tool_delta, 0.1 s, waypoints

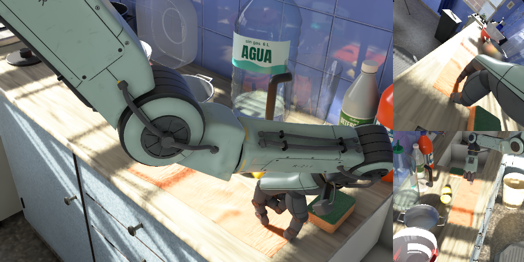R 159 624 606, 0 100 0, -73 0 68, 20, tips 20 29 149, 20 84 150, 8 52 90, -13 48 80. Camera 643, 0 55 83, 100 0 0

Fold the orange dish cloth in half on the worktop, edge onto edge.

R500500501501499499500t500500500i500499500m500500500r500500500
